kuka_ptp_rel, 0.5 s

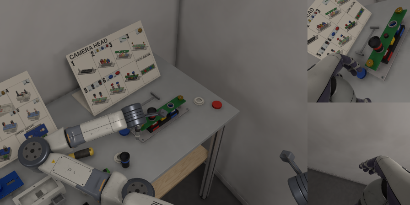R joints 117 13 -83 93 -100 96 -101, 519 42 274, 0 0 -100, 100 0 0, 96, tips 15 -12 123, 21 106 124, 4 106 125, -13 107 122, -28 104 102. L joints 86 142 -69 140 70 -93 78, 157 571 133, 0 0 -100, -13 -99 0, 59, tips 15 -10 124, 24 -84 126, 6 -84 126, -10 -40 66, -21 -39 59. Torso joints 605. Base. Camera -17 -206 1097, 21 67 -72, 95 -30 0

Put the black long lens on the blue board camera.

R: PTP_REL {A1 -0.06, A2 -0.01, A3 -0.05, A4 0.06, A5 -0.05, A6 -0.04, A7 0.06}
L: PTP_REL {A1 -5.90, A2 -2.82, A3 2.39, A4 2.32, A5 2.96, A6 -10.86, A7 24.04}
L: GRIP(58.5)
